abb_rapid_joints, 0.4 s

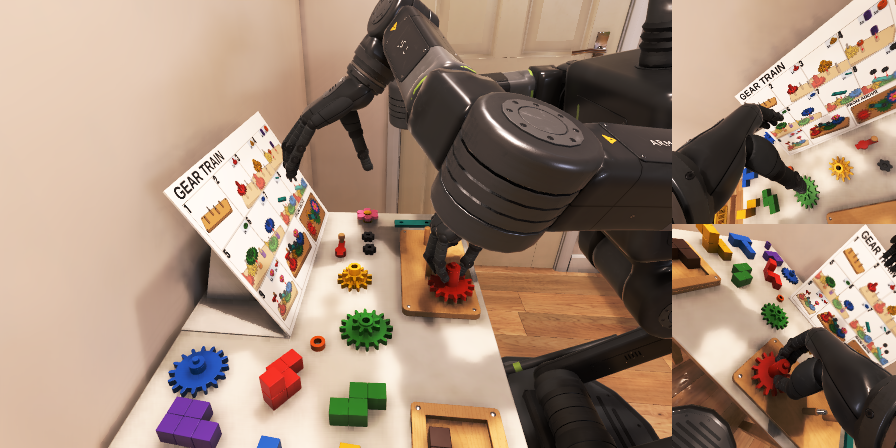R joints 97 3 -98 129 47 -99 110, 328 77 815, 2 1 -100, 97 26 3, 14, tips 14 31 124, 24 62 125, 6 59 125, -10 43 56, -22 42 51. L joints 110 25 -76 102 66 -99 76, 533 56 1003, 0 0 -100, -100 -7 0, 96, tips 15 12 123, 21 -106 124, 4 -106 125, -13 -107 122, -28 -104 102. Torso joints 181. Base. Camera 460 637 1235, 10 -86 -50, -99 -9 -4
T_ROB_R: MoveAbsJ [97.2,3.2,-97.8,128.8,47.0,-98.9,109.8], vmax, fine, tool0;
T_ROB_R: g_MoveTo 14.2;
T_ROB_R: Set_thumb [13.6,31.3,123.7];
T_ROB_R: Set_index [24.0,62.3,125.5];
T_ROB_R: Set_middle [5.7,58.7,124.6];
T_ROB_R: Set_ring [-10.5,42.6,55.9];
T_ROB_R: Set_little [-22.0,41.5,51.0];
T_ROB_L: MoveAbsJ [110.2,25.1,-76.0,102.0,66.4,-99.3,75.9], vmax, fine, tool0;
T_ROB_L: g_MoveTo 96.0;
T_ROB_L: Set_thumb [15.1,12.0,123.1];
T_ROB_L: Set_index [21.1,-105.7,124.2];
T_ROB_L: Set_middle [4.0,-106.2,125.3];
T_ROB_L: Set_ring [-12.5,-106.9,121.5];
T_ROB_L: Set_little [-28.1,-104.4,102.2];
Set_torso [180.6];
Set_base [0.0,0.0,0.0];

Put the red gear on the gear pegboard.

T_ROB_R: MoveAbsJ [96.2,3.1,-99.3,128.5,45.3,-98.4,110.1], vmax, fine, tool0;
T_ROB_R: g_MoveTo 0.5;
T_ROB_R: Set_thumb [16.8,40.4,121.7];
T_ROB_R: Set_index [22.1,55.4,123.3];
T_ROB_R: Set_middle [5.8,57.0,124.1];
T_ROB_R: Set_ring [-10.7,42.9,55.7];
T_ROB_R: Set_little [-21.5,41.5,51.0];
Set_base [0.1,-0.1,0.0];
